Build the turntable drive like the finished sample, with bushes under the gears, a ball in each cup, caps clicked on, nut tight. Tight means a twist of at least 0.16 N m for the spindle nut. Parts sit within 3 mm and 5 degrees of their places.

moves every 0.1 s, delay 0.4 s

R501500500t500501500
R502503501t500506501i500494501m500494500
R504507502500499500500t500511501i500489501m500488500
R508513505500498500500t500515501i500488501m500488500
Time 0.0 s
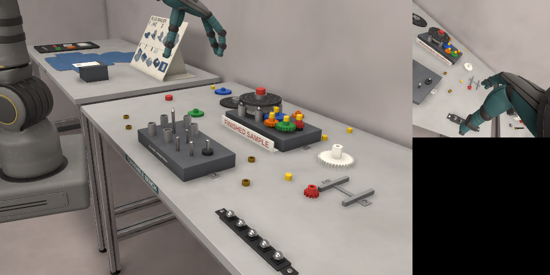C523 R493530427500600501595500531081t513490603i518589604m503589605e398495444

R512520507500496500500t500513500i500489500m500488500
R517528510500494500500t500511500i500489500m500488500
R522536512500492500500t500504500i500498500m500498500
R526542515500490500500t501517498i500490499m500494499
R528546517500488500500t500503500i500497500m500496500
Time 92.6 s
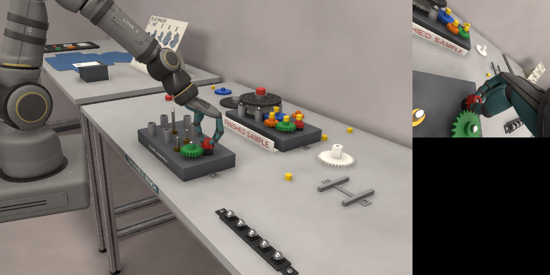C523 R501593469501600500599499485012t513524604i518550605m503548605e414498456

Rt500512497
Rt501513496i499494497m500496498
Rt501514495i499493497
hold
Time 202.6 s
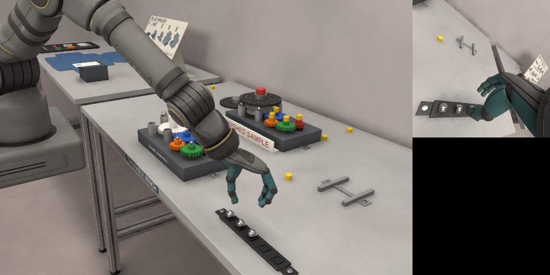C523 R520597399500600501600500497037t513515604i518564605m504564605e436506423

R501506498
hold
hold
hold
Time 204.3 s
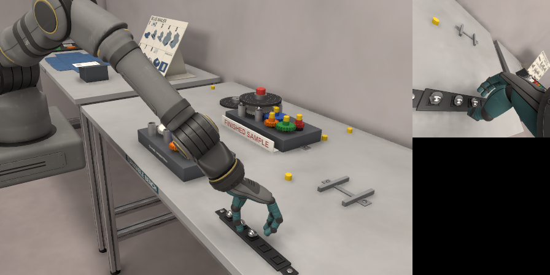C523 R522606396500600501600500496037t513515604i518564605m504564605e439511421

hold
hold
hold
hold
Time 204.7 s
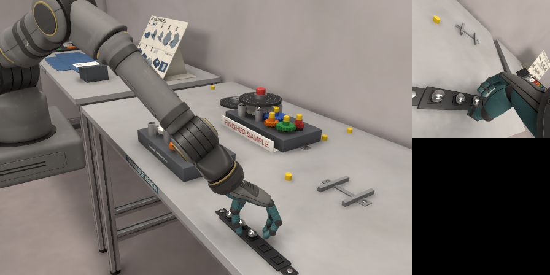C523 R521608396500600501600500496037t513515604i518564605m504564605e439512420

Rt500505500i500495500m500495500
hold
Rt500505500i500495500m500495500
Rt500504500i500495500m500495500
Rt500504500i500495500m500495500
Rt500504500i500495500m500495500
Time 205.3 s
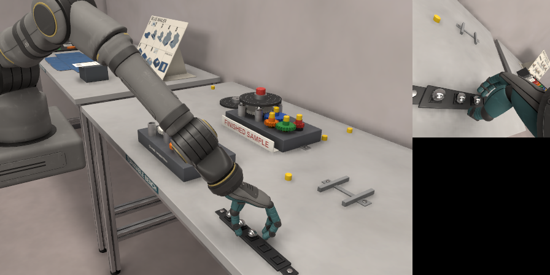C523 R521608396500600501600500496033t513517605i518562605m504562605e439512420

Rt500504500i500495500m500495500
Rt500504500i500495500m500495500
Rt500504500i500495500m500495500
Rt500505500m500495500
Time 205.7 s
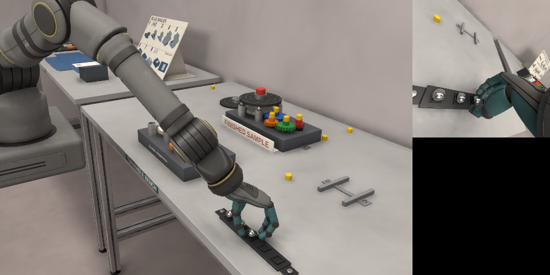C523 R521608396500600501600500496022t513521605i518556605m504555605e439512420

Rt499500500i500500499m500494500
Rt500504499i500497499m500499499
Rt500509497i499494498m500498498
Rt500509497i499495499m500499498
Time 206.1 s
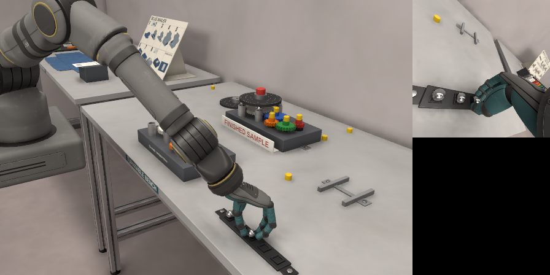C523 R521608396500600501600500496013t513525605i518552606m504550606e439512420

Ri499494499m500497499
hold
hold
R501496501
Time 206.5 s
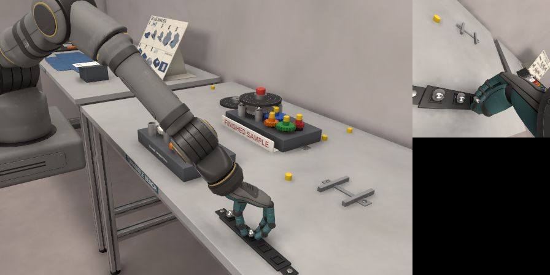C523 R521608396500600501600500496012t513526605i518551605m504549605e439512420

R501492501
R501484501
R500478500t501508498
R500468501
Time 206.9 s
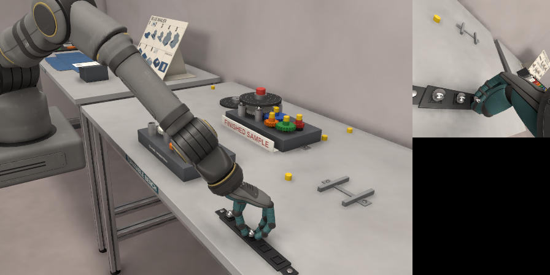C523 R521608396500600501600500496012t513526604i517551606m504549606e439512420

R498461503t501509498m500497498
R494455512i500493497
R488454522500501500500
R481461535
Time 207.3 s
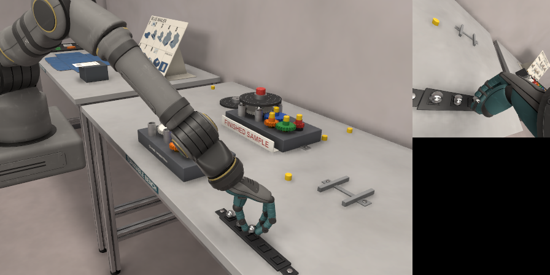C523 R521603396500600501600500496012t513526604i517551606m504549606e438509422

R475470543500502500500t501511497
R470480549501502501500
R467487552500503501500
R467492555500503501500
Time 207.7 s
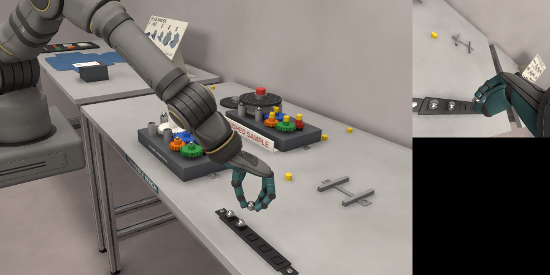C523 R519590400501600501600499496011t513525604i518550605m503549605e433498428

R467495556500503500500
R468495557501503500500
R468494555501503501500
R470493552500503501500
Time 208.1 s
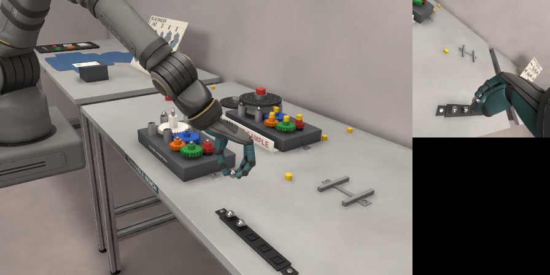C523 R510583414501600501600499493011t513526604i518550605m503549605e424488437

R471492549
R474493543500502500500
R478494536501502500500
R482496530501502501500
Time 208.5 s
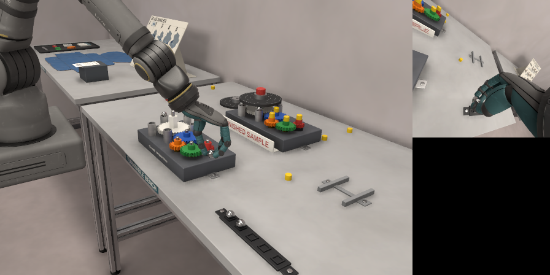C523 R500581432501600501599499490011t513526604i518550605m503549605e415482447

R486497527501502501500
R487498525
R487498525500502500500e485498504
R488497525
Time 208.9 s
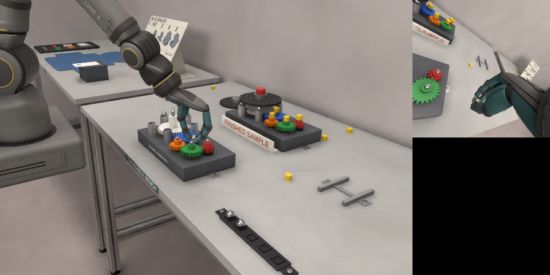C523 R491579445501600501599499487011t513526604i518550605m503549605e406479454

R488497525
R489497525500502500500
R484497531
R479497540500503500500
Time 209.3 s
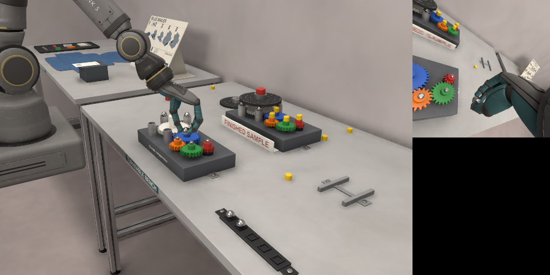C523 R487578453500600501599500486011t513526604i518550605m503549605e402478456

R473497548e492501476
R470496550500503500500
R469497551500503500500
R469498553
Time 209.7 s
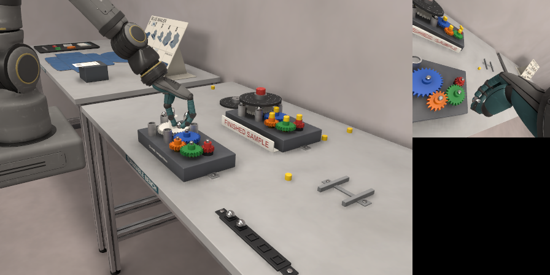C523 R482578462500600501599500484011t513526604i518550605m503549605e398478450

R470502554500502500500
R472508553
R476515546
R480521537
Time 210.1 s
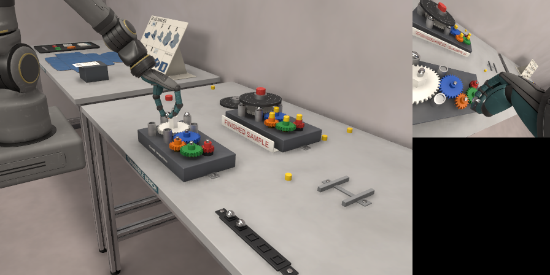C523 R472576477501600501598500481011t513526604i518550605m503549605e397478446

R485525526
R489525516
R493522509
R497516504
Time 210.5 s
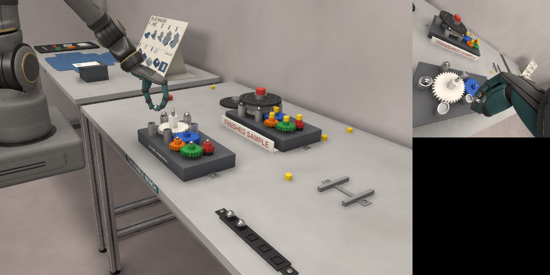C523 R464579493501600500598499479011t513526604i518550605m503549605e397477457

R499510501
hold
hold
hold
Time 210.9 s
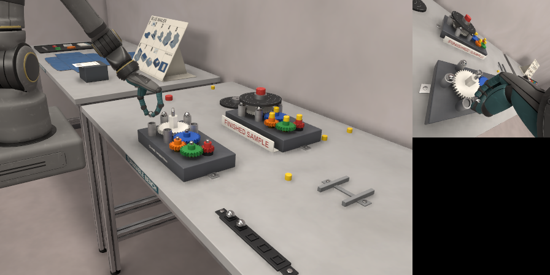C523 R460587499501600501598499480011t513526604i518550605m503549605e397479467

R501500500
hold
hold
R501500500
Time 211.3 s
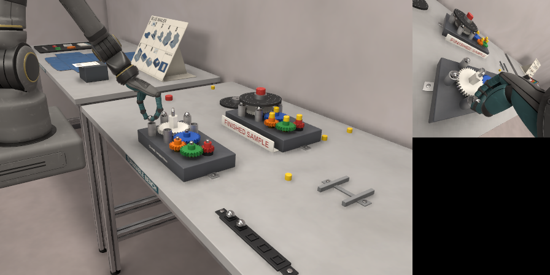C523 R460589499501600501598500480011t513526604i518550605m503549605e397479469

R502501499
R502502499
R503503499
R502503499
R502503499
R501503499
R501503499
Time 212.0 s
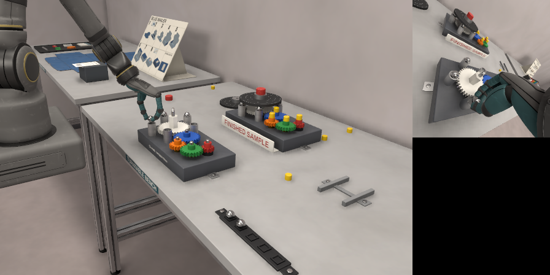C523 R460589499500600501598500480011t513526604i518550605m503549605e397480470

hold
hold
R501500500
hold
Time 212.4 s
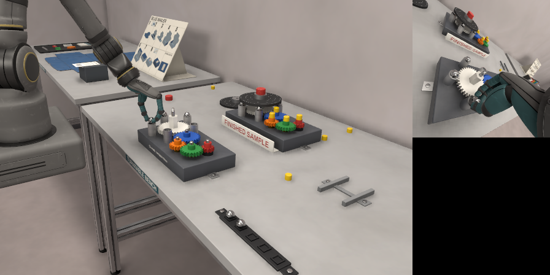C523 R460590499500600501598500480011t513526604i518550605m503549605e398480471

Rt502511497i499493498m500498500
hold
hold
hold
R501500499
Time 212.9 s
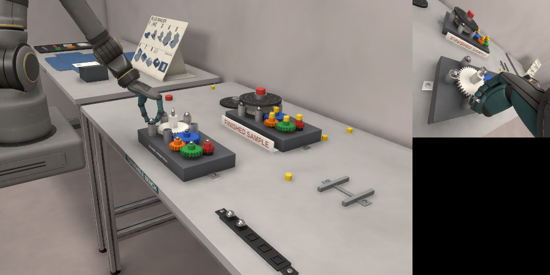C523 R460591499500600501598500480011t513526604i518550605m503549605e398480471

hold
hold
hold
Rt501509498
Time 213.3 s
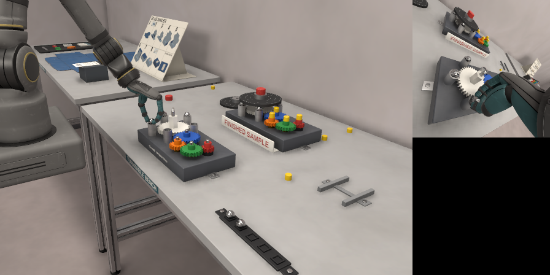C523 R460591499501600501598500480011t513527604i517551606m503549606e398480471

Rt500504499i500496499m500499499
Rt500499500i500501500m500501500
hold
Rt500499500i500502500m500502500
Rt500498500i500502500m500503500
Rt500496500i500504500m500504500
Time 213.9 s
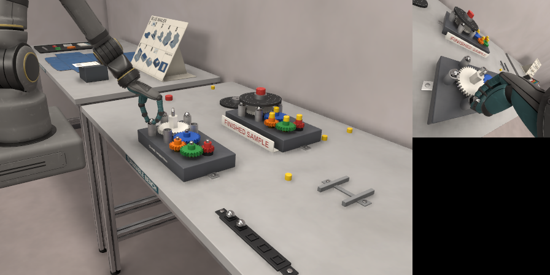C523 R460591499501600501598500480012t513526605i517551606m503549606e398480471

Rt500491500i500509500m500511500
Rt500490500i500510500m500512500
Rt500494500
hold
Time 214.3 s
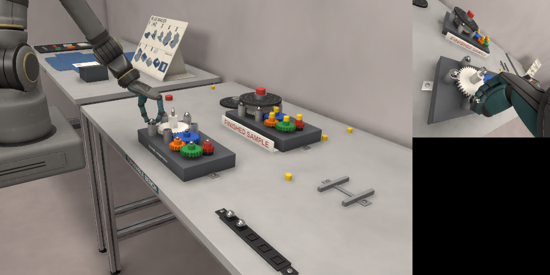C523 R460591499501600501598500480016t513524605i517554606m503552606e398480471

Rt500499500
hold
hold
hold
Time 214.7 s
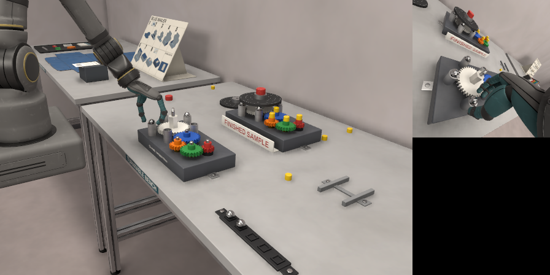C523 R460591499501600501598500480036t513515605i518564606m503564606e398480471

R501497499
R501493499
R502486498
R504480496
R507475489
R510472481
R516476469
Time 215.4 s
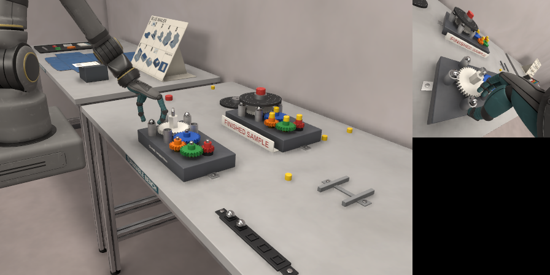C523 R461589499501600501598500480037t513514605i518564606m503564606e398479469

R522483458
R528491451500499500500
R531496447
R531500446500498500500e502501487
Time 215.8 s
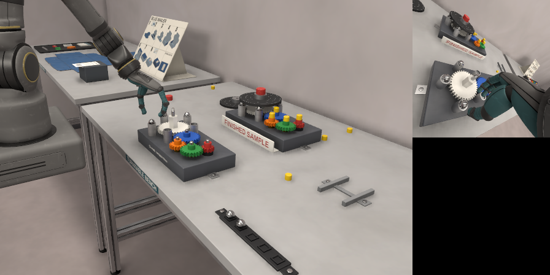C523 R463582495501600501598500480037t513514605i518564606m503564606e397478457

R531502444500497500500
R531504446500497500500
R530505448499497500500
R527505453499497499500
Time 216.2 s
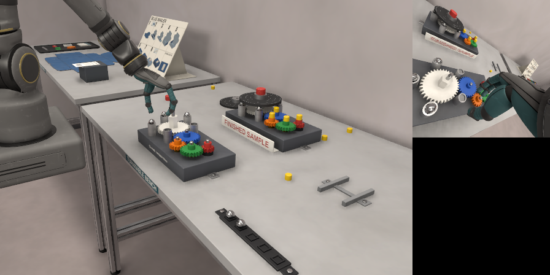C523 R471578480500600501598500481037t513514605i518564606m503564606e397477450

R523503462
R519503470500498499500
R516503475
R514503477500498500500
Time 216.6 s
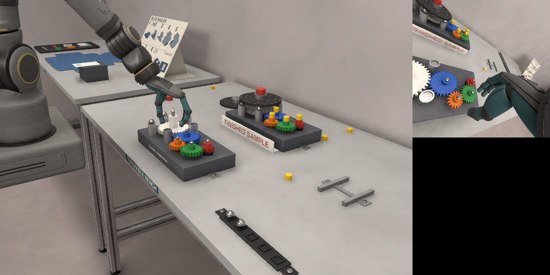C523 R480580464499600501599501484037t513514605i518564606m503564606e400478455

R513503477
R513503476500498500500
R514505474
R515506472501498501500
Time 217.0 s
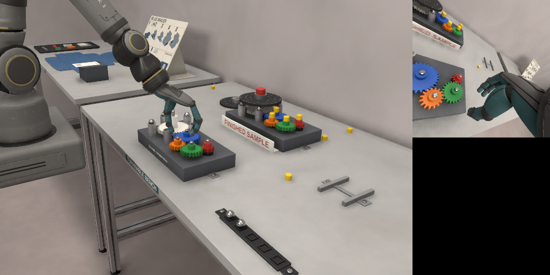C523 R486581454501600501599499486037t513514605i518564606m503564606e405479457

R516506470501498500500
R519507465501497500500e517509465
R525509458500497499500
R529511450500496500500
